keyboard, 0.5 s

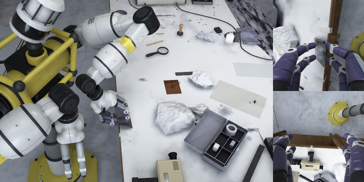R -236 1130 716, 0 100 0, -18 0 98, 202, tips 29 -117 235, 29 116 235, -29 116 235, -29 -116 235. L -49 1356 1087, 53 85 6, -84 53 -10, 34, tips 29 37 235, 29 -22 235, -29 -22 235, -29 33 235. Camera 1413, 2 72 69, 100 -3 0

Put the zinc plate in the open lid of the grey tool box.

L> d6 r13 x9 index 0 7 0 middle 0 8 0
